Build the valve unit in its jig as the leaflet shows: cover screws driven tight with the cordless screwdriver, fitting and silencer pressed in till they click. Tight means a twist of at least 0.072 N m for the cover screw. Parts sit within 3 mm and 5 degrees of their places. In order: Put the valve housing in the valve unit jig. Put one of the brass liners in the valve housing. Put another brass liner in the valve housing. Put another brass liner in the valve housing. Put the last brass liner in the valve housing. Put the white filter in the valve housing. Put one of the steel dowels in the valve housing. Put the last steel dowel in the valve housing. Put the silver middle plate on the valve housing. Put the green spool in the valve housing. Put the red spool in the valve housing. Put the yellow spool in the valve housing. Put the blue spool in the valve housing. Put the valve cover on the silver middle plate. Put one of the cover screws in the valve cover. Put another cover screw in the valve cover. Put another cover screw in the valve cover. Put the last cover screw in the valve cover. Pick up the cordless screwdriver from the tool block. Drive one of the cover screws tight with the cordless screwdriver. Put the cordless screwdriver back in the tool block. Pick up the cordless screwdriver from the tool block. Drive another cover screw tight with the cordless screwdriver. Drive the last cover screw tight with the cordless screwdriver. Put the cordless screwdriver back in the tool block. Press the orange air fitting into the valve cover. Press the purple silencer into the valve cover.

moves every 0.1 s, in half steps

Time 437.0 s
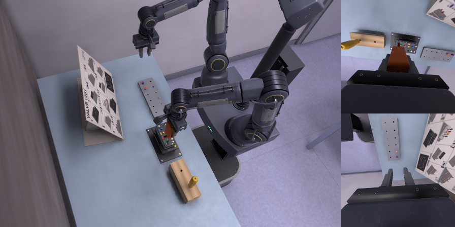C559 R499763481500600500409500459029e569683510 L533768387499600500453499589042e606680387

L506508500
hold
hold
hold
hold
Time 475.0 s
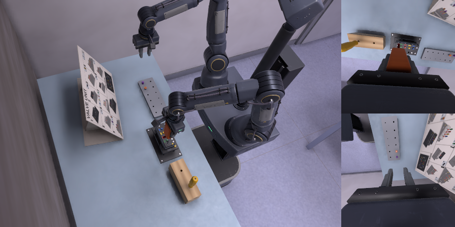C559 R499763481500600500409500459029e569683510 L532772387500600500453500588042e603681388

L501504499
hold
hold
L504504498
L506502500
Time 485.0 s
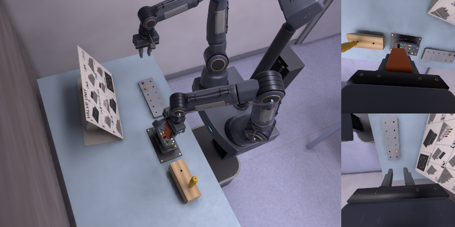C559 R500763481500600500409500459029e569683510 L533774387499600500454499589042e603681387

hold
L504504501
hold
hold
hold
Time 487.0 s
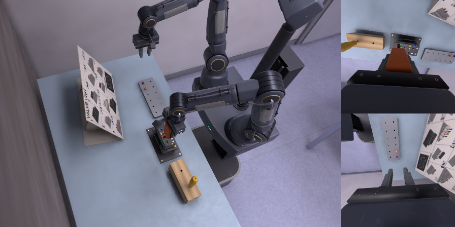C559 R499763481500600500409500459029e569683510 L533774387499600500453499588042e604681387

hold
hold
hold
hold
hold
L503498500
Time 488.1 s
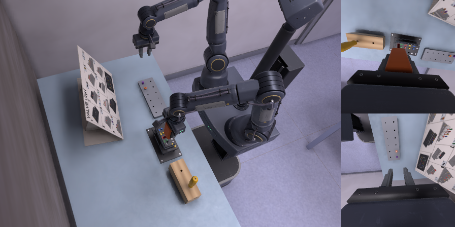C559 R499763481500600500409500459029e569683510 L533774387499600500452499588042e604681387

L501498501499496499500
hold
hold
hold
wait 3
L506498500500498500500
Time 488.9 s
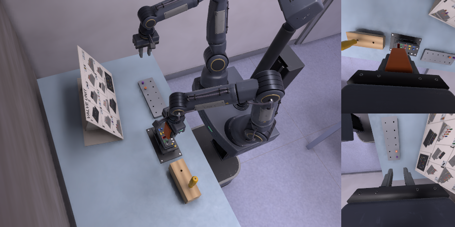C559 R499763481500600500409500459029e569683510 L533774387499600500451500587042e603681388

hold
L503498497501498499500
L503498497501496499500
hold
L506496500500498500500
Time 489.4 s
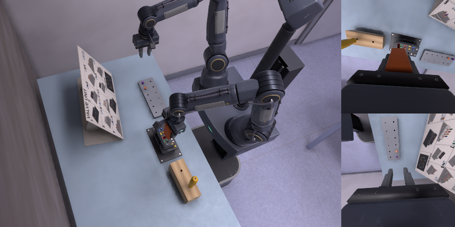C559 R499763481500600500409500459029e569683510 L533774387499600500448499586042e603681388

hold
L503498500
hold
hold
hold
L504496498
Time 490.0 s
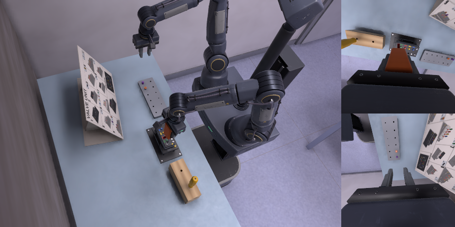C559 R499763481500600500409500459029e569683510 L533774387499600500448499585042e603681388

hold
L504494498
L503492500
hold
L503494500
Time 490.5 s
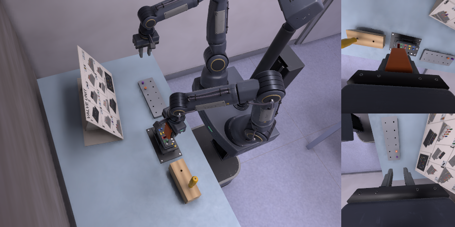C559 R499763481500600500409500459029e569683510 L533773387499600500448499585042e604681388

hold
L503494500
hold
hold
hold
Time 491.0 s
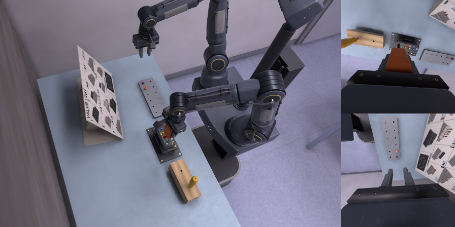C559 R499763481500600500409500459029e569683510 L533773387499600500448499585042e604681388

L501486499
L505478494
L516476479
L527480465499504501500
L533490454499506501500
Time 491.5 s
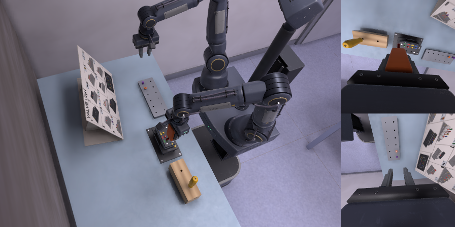C559 R499763481500600500409500459029e569683510 L536769382499600500450499586042e608680385

L536496452499506501500
L537498450499504501500
L539500451499504501500
L536506452499506501500
L533512452
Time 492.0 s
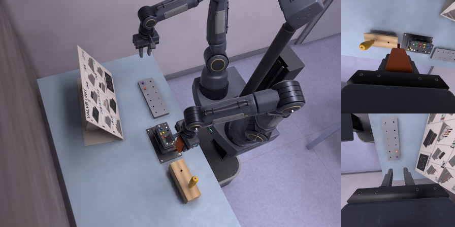C559 R499763481500600500409500459029e569683510 L546770369497600499454499589042e617679378

L532520456
L529526462
L526532462
L521536465
L515532478
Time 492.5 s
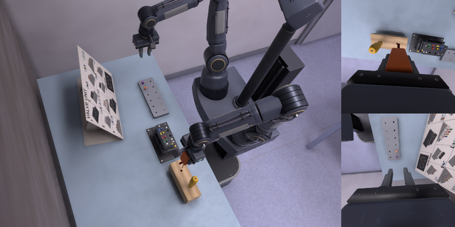C559 R499763481500600500409500459029e569683510 L552779359497600499454499589042e618679375

L505524491
L501510499
hold
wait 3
L500496503
hold
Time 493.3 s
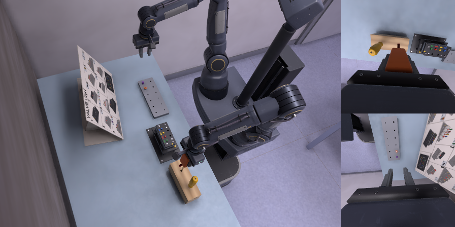C559 R499763481500600500409500459029e569683510 L552781358497600499454500589042e616680375

L500496503500502500500
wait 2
L503498500
hold
L503500500
L501502499
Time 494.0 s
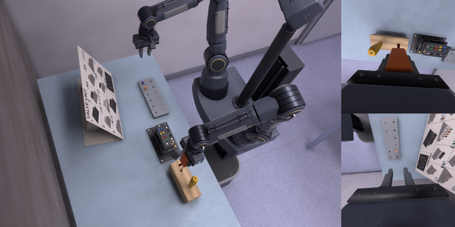C559 R499763481500600500409500459029e569683510 L551782359498600499455500589042e616680375

L501506499
L501508499
L503508500
L503506500
L503508500
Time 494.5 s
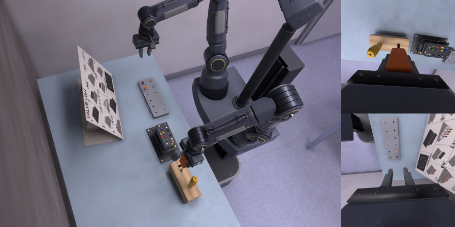C559 R499763481500600500409500459029e569683510 L551784358498600499455500589042e614680375

L501508499
L500508500
L501508501
L503510500
L503508500
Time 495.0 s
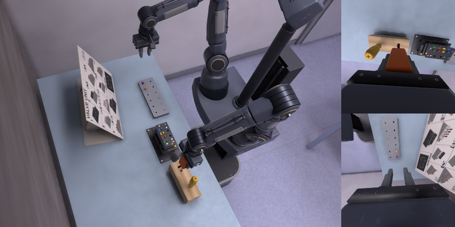C559 R499763481500600500409500459029e569683510 L551787358498600499455500589042e612681375

L503508500
L503508500
L503508500
L501508501
L501508501
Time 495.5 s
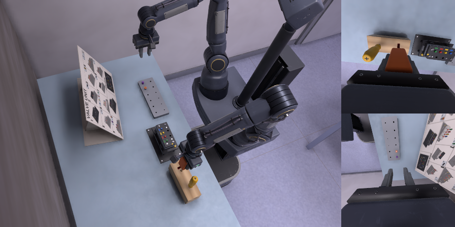C559 R499763481500600500409500459029e569683510 L551790358498600499455500589042e610681375

L503508500
L501508499
L500508500
L500508500
L500508500
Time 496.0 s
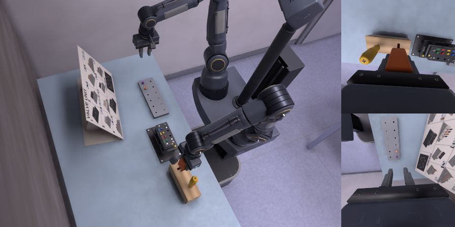C559 R499763481500600500409500459029e569683510 L551793358498600499455500589042e607682375

L500508500
L500508500
L500508500
L503508500
L503508500
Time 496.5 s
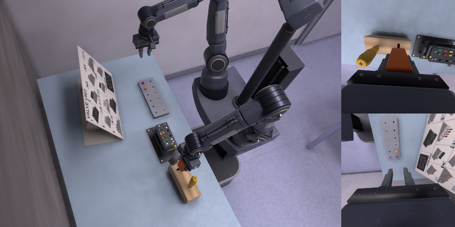C559 R499763481500600500409500459029e569683510 L551796358498600499455500589042e605683375

L503508500
hold
L503502500
hold
L503500500
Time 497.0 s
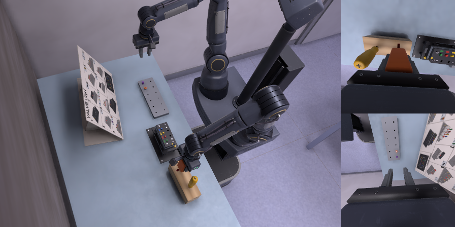C559 R499763481500600500409500459029e569683510 L551798358498600499455500589042e604683375

L501500501
L500500500
L501500499
L501500499
hold
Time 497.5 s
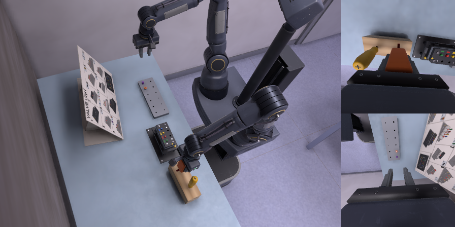C559 R499763481500600500409500459029e569683510 L551799358498600499455500589042e603683374

L501500501
L501502501
hold
L501500499
hold
L503498500
